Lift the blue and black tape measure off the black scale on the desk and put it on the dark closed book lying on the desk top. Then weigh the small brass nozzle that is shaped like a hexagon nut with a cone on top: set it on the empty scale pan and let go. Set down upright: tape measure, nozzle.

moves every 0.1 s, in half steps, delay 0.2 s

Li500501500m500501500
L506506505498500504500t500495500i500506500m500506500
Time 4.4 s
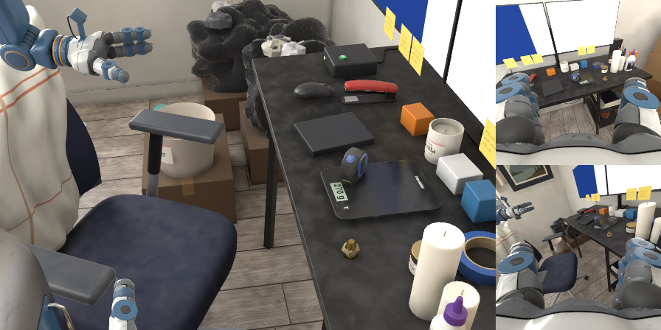C537 R474627344530507595588536469115t500428616i515570617m485570617e445550270 L438613487599507486486503401114t500572616i515429617m485429617e381539462

L518516511497502512500t500488500i500512500m500512500
L534528520494504519500t500488500i500512500m500512500
L547540528492506526500t500489499i500511499m500511499
L555546532489504533500t500490499i500511499m500511499
L561548533489500535500t500489500i500511500m500511500
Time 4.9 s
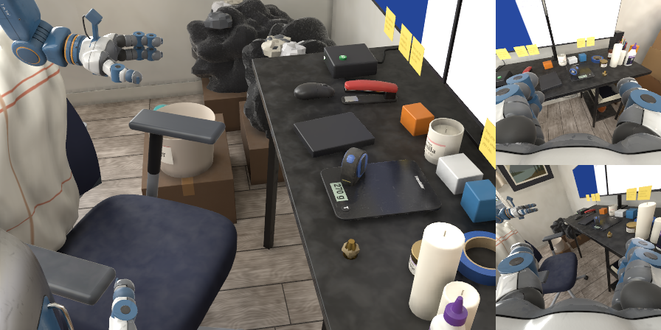C537 R474627344530507595588536469115t500428616i515570617m485570617e445550270 L445619491596520482483497402095t500560616i515442618m485442618e385541464

L564546527491498536500t500488500i500511500m500511500
L568544525493496535500t500497500i500503500m500503500
L569544519493490535500t500492500i500507500m500507500
L568544515496486535500t500497500i500503500m500503500
L569540509496484535500t500495500i500504500m500504500
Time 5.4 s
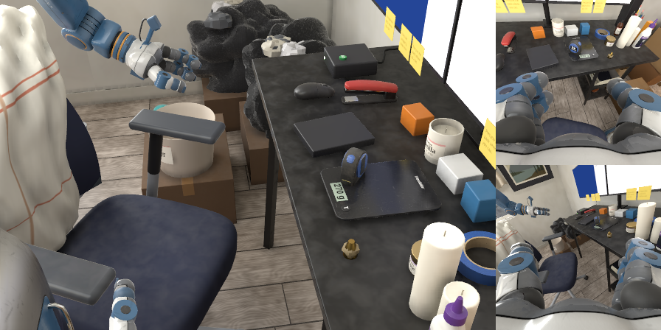C537 R474627344530507595588536469115t500428616i515570617m485570617e445550270 L463632499585549481489483402074t500549616i515453617m485453617e397546464

L570540504495482534500t500489498i500509499m500509499
L572536497500480530500t500497500i500502500m500502500
L571534493503476528500t500501500i500499500m500499500
L572528487504474526500
L571524483505472524500
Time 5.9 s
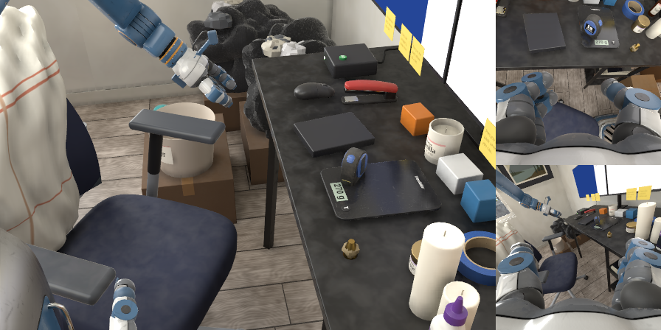C537 R474627344530507595588536469115t500428616i515570617m485570617e445550270 L483643499569572494512480403061t500542616i515459617m485459617e412549460

L574516476509470519500i500499500m500499500
L575508470514470512500
L574500466516468505500
L573494462520468503500
L571482455520470498500
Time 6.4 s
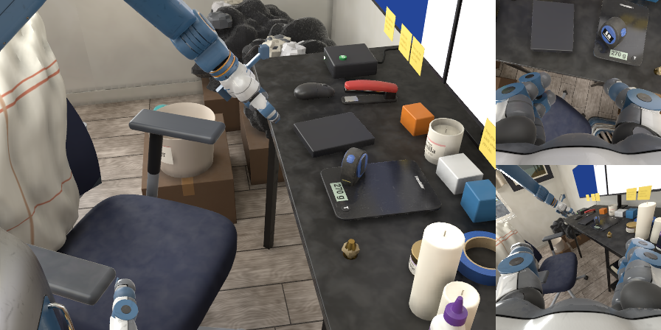C537 R474627344530507595588536469115t500428616i515570617m485570617e445550270 L504647493557580519541492409066t500545616i515456617m485456617e430550446

L572470450519474489500
L567464446517478483500
L566454445519480479500
L561450448520482476500
L555456450516486478500
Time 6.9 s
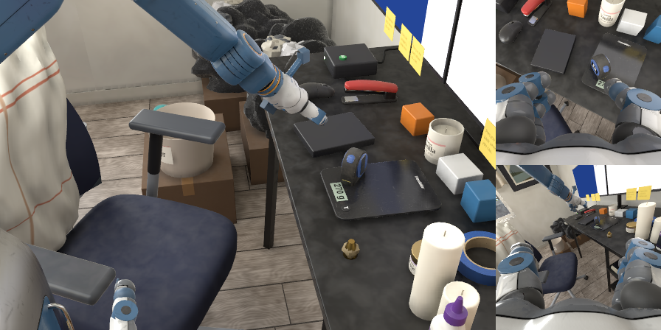C537 R474627344530507595588536469115t500428616i515570617m485570617e445550270 L523639479557568546562501421066t500545616i515456617m485456617e438550435

L540466463513490483500
L527478476509494489500
L515488487505496494500
L509492491504496495500
L504496495
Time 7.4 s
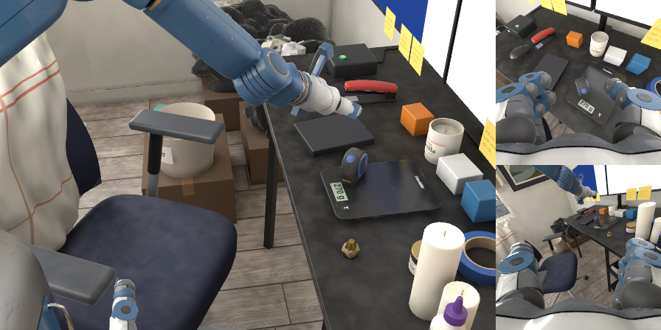C537 R474627344530507595588536469115t500428616i515570617m485570617e445550270 L534631470561554558569500427066t500545616i515456617m485456617e442551429

L500498497
hold
hold
hold
R499504498 L500504500
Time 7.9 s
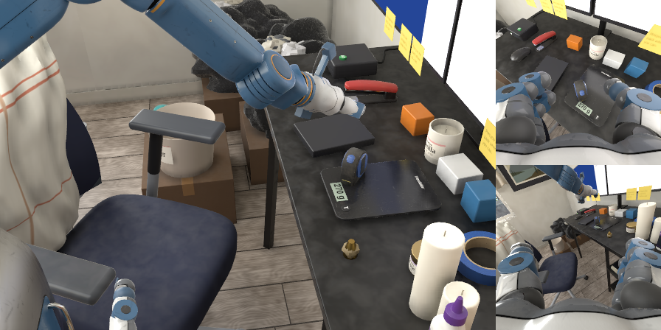C537 R474627344530507595588536469115t500428616i515570617m485570617e445550270 L534630469561553559569500428066t500545616i515456617m485456617e442551429

R498514501e500514500 L500514500e500516497
R500528500e498528501 L500528500e500530497
R500540500e500542500 L500542500e500540500
R500550500e506550498 L500550500e503546500
R498550501e506550498 L497550500e503546500
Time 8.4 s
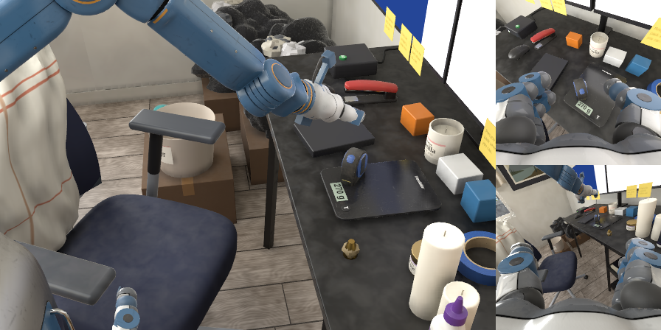C537 R474633344530507595588536469115t500428616i515570617m485570617e445556270 L534636469561553559569500428066t500545616i515456617m485456617e443557429

R499542498e500542500 L498540501e500540500
R499536498e498538501 L500536500e498538501
R498536501e498536501 L500536500e500538500
R498538501e500540500 L500538500e500540500
R500540500e500540500 L500538500e500540500
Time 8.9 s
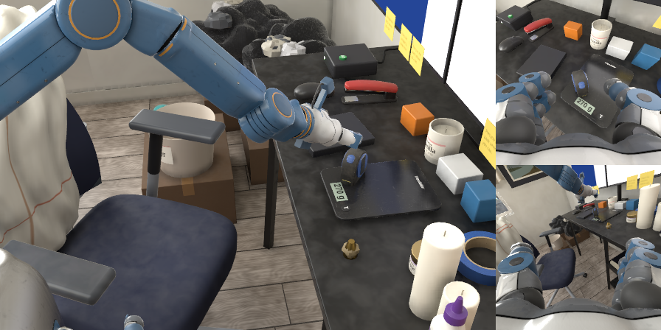C537 R474645344530507595588536469115t500428616i515570617m485570617e446568270 L534649469561553559569500428066t500545616i515456617m485456617e443569429

R500538500e500540500 L497538500e500540500
R500538500e500538500 L497538500e500538500
R499532498e496532501 L500532500e497536500
R499520498e491522501 L500520500e496526498
R498506501
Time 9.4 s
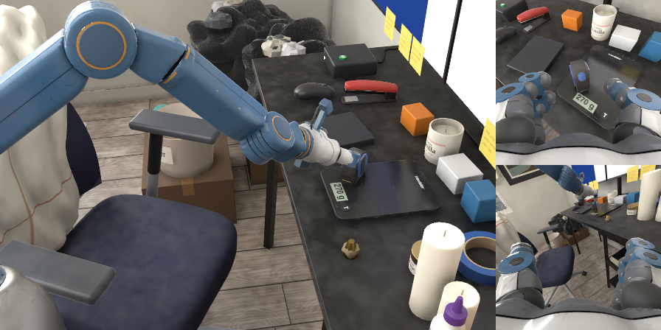C537 R474656344530507595588536469115t500428616i515570617m485570617e445579270 L534659469561553559569500428066t500545616i515456617m485456617e443580429

hold
hold
hold
hold
L510516510t500499500
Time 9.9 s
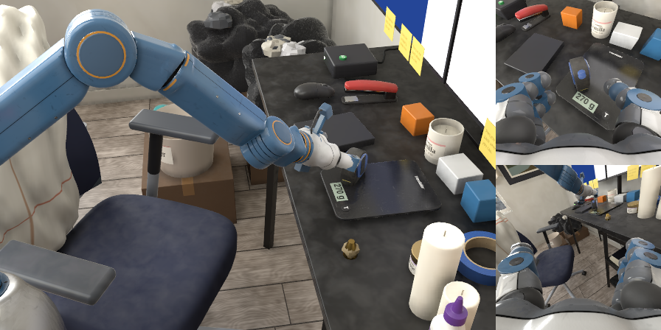C537 R474657344530507595588536469115t500428616i515570617m485570617e444580270 L534660469561553559569500428066t500545616i515456617m485456617e442581428

L522532521t500496500i500503500m500503500
L532544531t500498500i500502500m500502500
R500500500 L535546534t500497500i500503500m500503500
L531538529t500493499i500506499m500506499
L527530527t500499500i500501500m500501500
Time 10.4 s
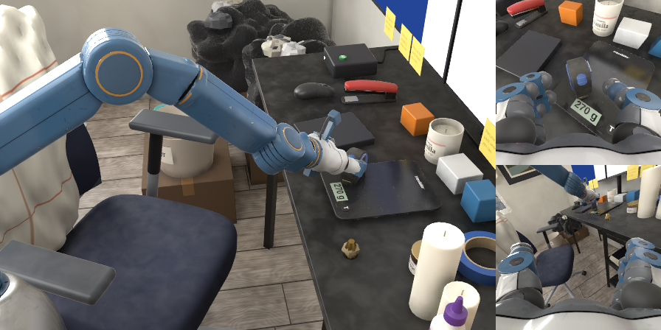C537 R474657344530507595588536469115t500428616i515570617m485570617e445580270 L541669475561553559569500428062t500543616i515458617m485458617e448592430

L524524522
L519520519
L511510512t500502500
hold
hold
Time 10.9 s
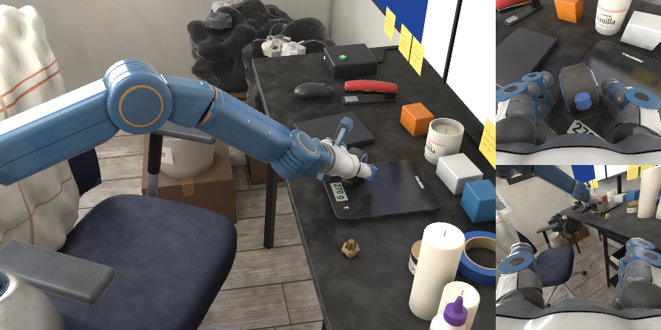C537 R474657344530507595588536469115t500428616i515570617m485570617e445580270 L547675481561553559569500428059t500542616i515459617m485459617e451604431

Lt500497500i500503500m500503500
Lt500491500i500508500m500508500
Lt500488500i500512500m500512500
Lt500488500i500512500m500512500
Lt500488500i500512500m500512500
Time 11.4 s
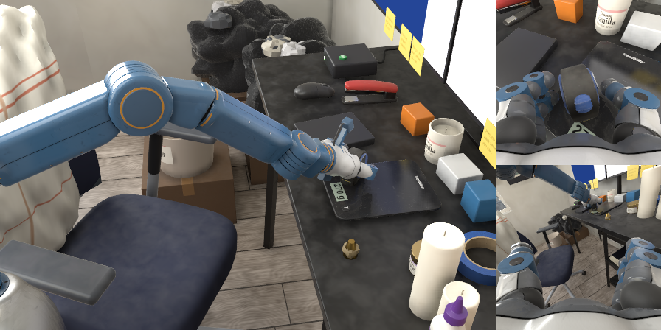C537 R474657344530507595588536469115t500428616i515570617m485570617e445580270 L547675481561553559569500428049t500536616i515464617m485464617e451604431

Lt500488500i500512500m500512500
Lt500498499i500502499m500502499
Lt500495497i500505497m500503498
Lt500490494i500510495m500506496
Lt500487493i500512494m500509495
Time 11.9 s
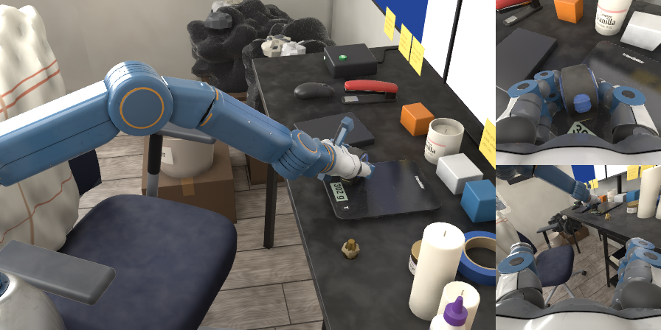C537 R474657344530507595588536469115t500428616i515570617m485570617e445580270 L547675481561553559569500428031t500527616i516472618m485475618e451604431

hold
Lt500488494i499513494m500511495
Lm500511496
hold
hold
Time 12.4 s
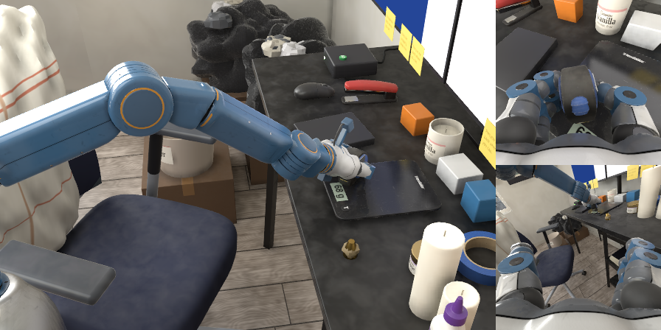C537 R474657344530507595588536469115t500428616i515570617m485570617e445580270 L547675481561553559569500428027t500524614i516473617m485476616e451604431

hold
hold
L499496498
hold
hold
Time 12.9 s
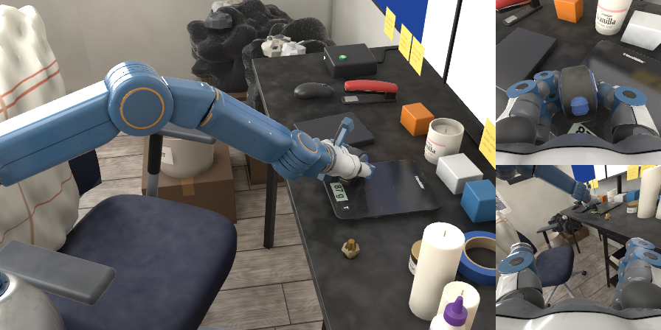C537 R474657344530507595588536469115t500428616i515570617m485570617e445580270 L547675481561553559569500428027t500524614i516473617m485476616e451604431

hold
L496484498
L495470496
L493456493
L491452491
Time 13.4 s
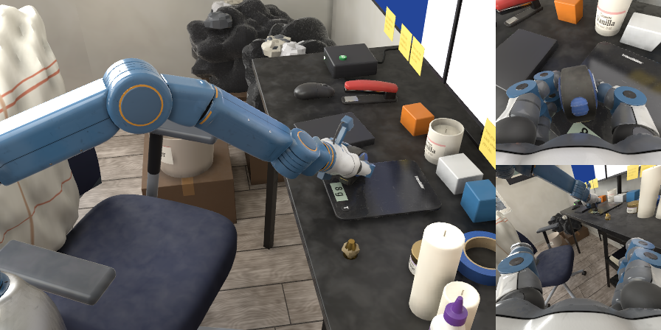C537 R474657344530507595588536469115t500428616i515570617m485570617e445580270 L546672480561553559569500428027t500524614i515473617m485476617e451601431

L493460493
L495474496
L497486500
hold
L499498498
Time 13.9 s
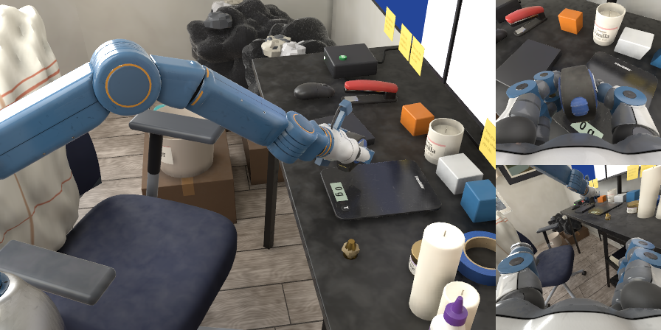C537 R474657344530507595588536469115t500428616i515570617m485570617e445580270 L545664479561553559569500428027t500524614i515473617m485476617e448594431

hold
L497498502t500489496m500511495
L494496519500502500500
L489496540
L485496565500504500500
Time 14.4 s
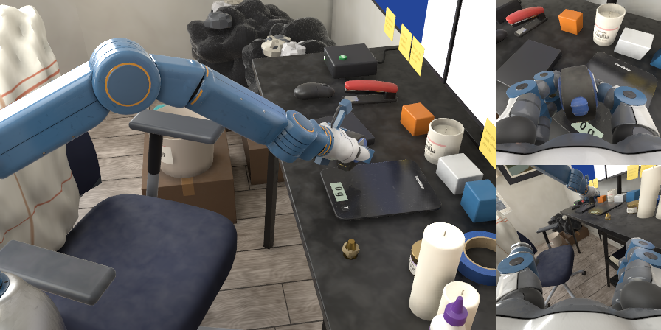C537 R474657344530507595588536469115t500428616i515570617m485570617e445580270 L545664480561553558569500427027t500525615i515473617m485476617e448594431

L483494582500506500500
L481494593500508500500
L479494594500508500500
L480494589500506500500
L484494581502506499500
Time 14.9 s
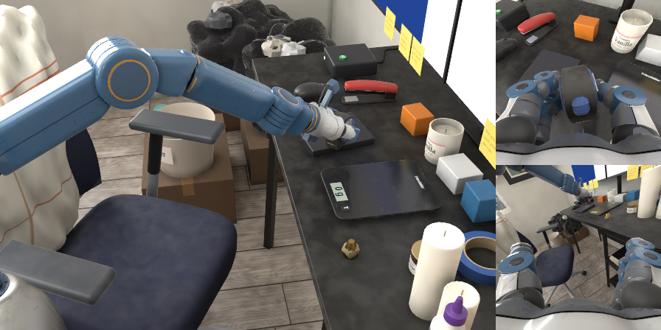C537 R474657344530507595588536469115t500428616i515570617m485570617e445580270 L540663503564554555565500424027t500525615i515473617m485476617e444598442

L487506574502506499500
L486524569500504500500
L488538548500504500500
L494542519
L500534500
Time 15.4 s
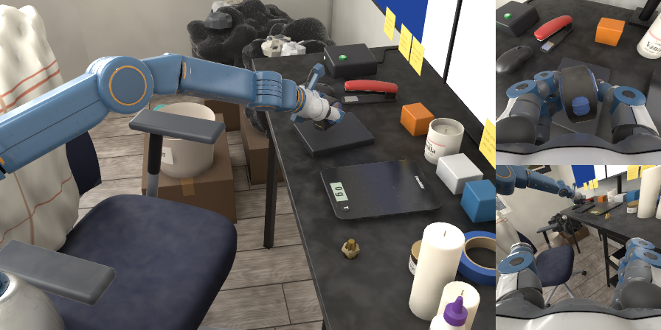C537 R474657344530507595588536469115t500428616i515570617m485570617e445580270 L536668522567553552562500421027t500525615i515473617m485476617e437613456

L500526497
L500516500
hold
hold
Li499513495m501510495
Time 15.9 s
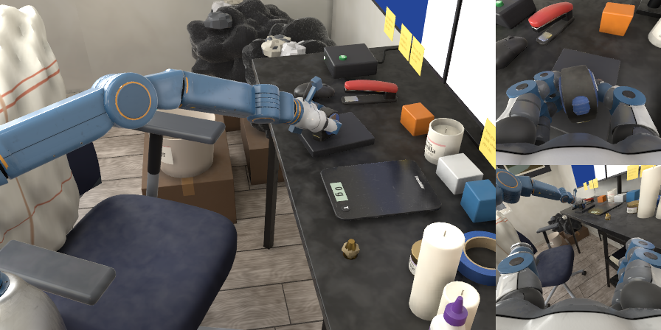C537 R474657344530507595588536469115t500428616i515570617m485570617e445580270 L536675522567553552561500421027t500525615i515473617m485476616e438619456

L500500500t500495498i499506498m500505498
Lt500501500i500501500m500501500
Li500499500m500499500
Lt500502500i500498500m500498500
Lt500502500i500498500m500497500
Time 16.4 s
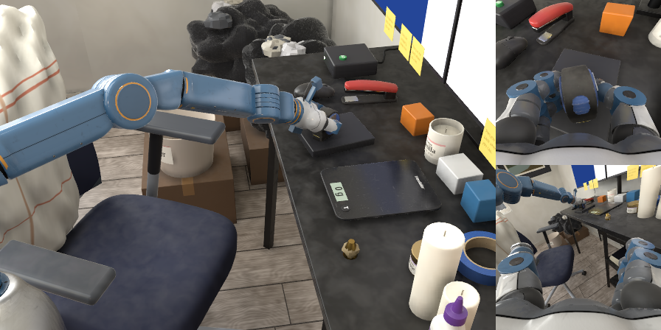C537 R474657344530507595588536469115t500428616i515570617m485570617e445580270 L536675522567553552561500421030t500526615i515473617m485475617e438619456

Lt500503500i500497500m500496500
Lt500510500i500491500m500491500
Li500492500
Li500495500
Lm500496501
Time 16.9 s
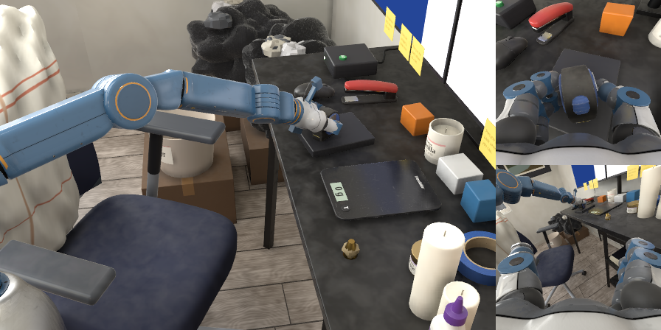C537 R474657344530507595588536469115t500428616i515570617m485570617e445580270 L536675522567553552561500421043t500533616i515466618m485469617e438619456

hold
hold
Lm500499500
hold
hold
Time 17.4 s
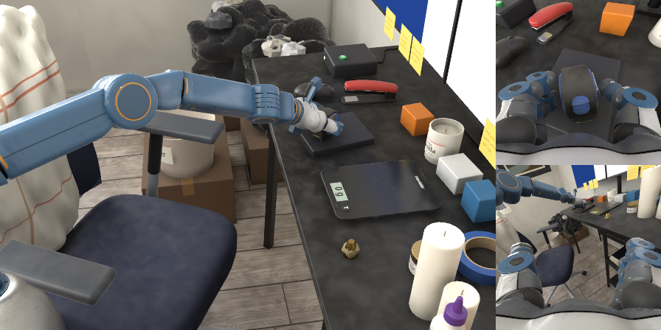C537 R474657344530507595588536469115t500428616i515570617m485570617e445580270 L536675522567553552561500421050t500537615i515464618m485465618e438619456

L494490492t500503501i500497500m500497500
L483480487e503442488
L476474488500498500500e490438497
L467474482t500501500
L462464475
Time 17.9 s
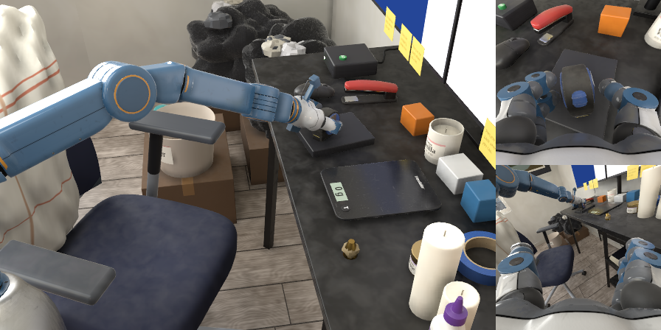C537 R474657344530507595588536469115t500428616i515570617m485570617e445580270 L534672520567553552561500421054t500539616i515462618m485463617e438610454

L462452468t500498500i500502500m500502500
L462450451501504502500t500495500i500505500m500505500
L461454432502510503500t500495500
L475472414505516504500t500495500i500505500m500505500
L494496403508522504500t500496499i500503499m500503499
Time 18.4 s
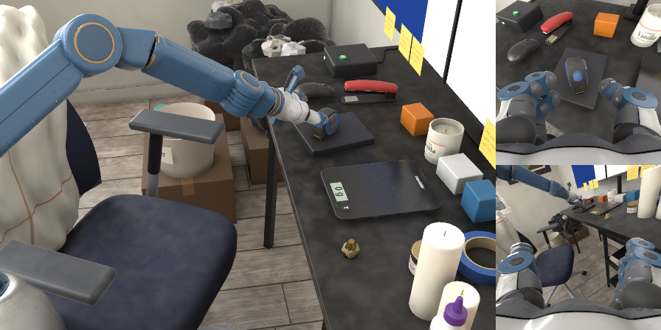C537 R474657344530507595588536469115t500428616i515570617m485570617e445580270 L523660508568553551559502419049t500536616i515465618m485465617e424591460

L508510398509526506500t500498500i500501500m500501500
L509512397509528506500t500497499i500502499m500502499
L511512396509528506500t500499500i500501500m500501500
L509512397509526506500
L511512396507526507500
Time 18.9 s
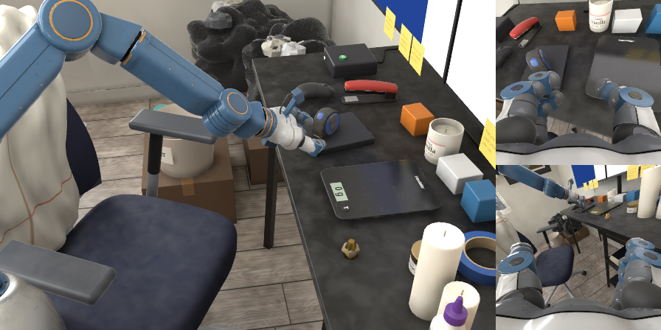C537 R474657344530507595588536469115t500428616i515570617m485570617e445580270 L524661480576553538538512408042t500532616i515468617m485468617e421585459

L509510397507528507500
L509510397509528506500
L508512398509526506500e520502483
L510516399509526506500e523504481
L510518399509524506500e528506477
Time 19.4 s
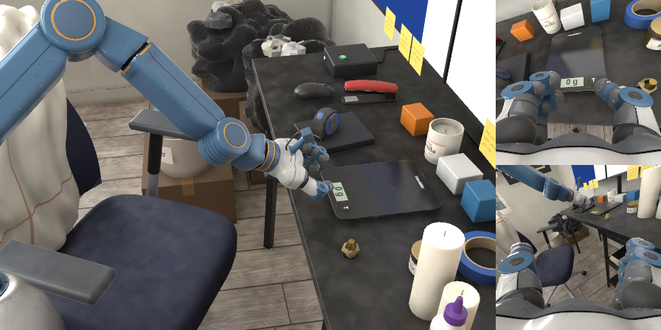C537 R474657344530507595588536469115t500428616i515570617m485570617e445580270 L527665452581555522512521403042t500533616i515468617m485468617e426584454

L509518410505516504500e530508476
L506520426
L503518446
L503512466500500500500
L502508479
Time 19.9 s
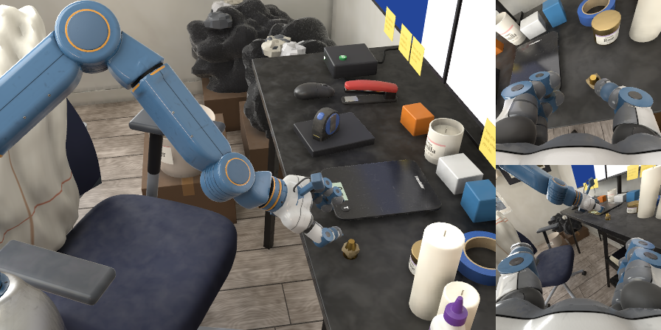C537 R474657344530507595588536469115t500428616i515570617m485570617e444580270 L529670429582556515500526403042t500533616i515468617m485469617e434587447

L501504487
L500502493
hold
hold
hold
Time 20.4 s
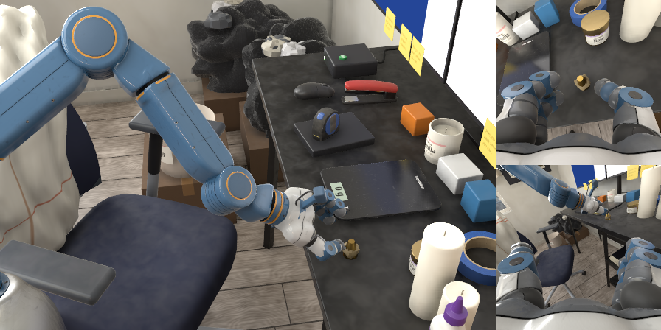C537 R474657344530507595588536469115t500428616i515570617m485570617e444580270 L529671426582556515500526403042t500533616i515468617m485469617e436588446

hold
L511512502i500501500
L521528502t500498500m500501500
L527538503
L527538503t500499500
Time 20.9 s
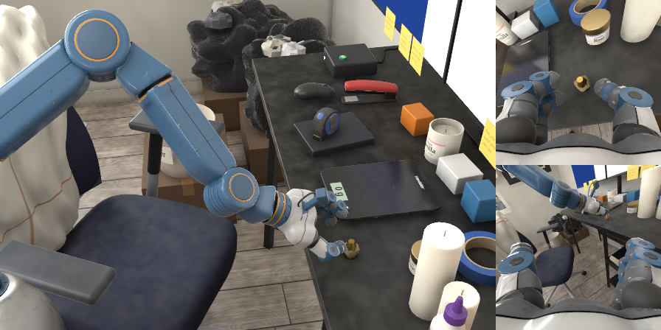C537 R474657344530507595588536469115t500428616i515570617m485570617e444580270 L531674426582556515500526403041t500532616i515469617m485469617e438591446

L521532502t500497499i500503500m500503500
L516524501t500499500i500500501m500499500
L511520502t500497500i500502500m500501500
L508516501t500500501i500501500
L504510502t500499500i500502499m500502500
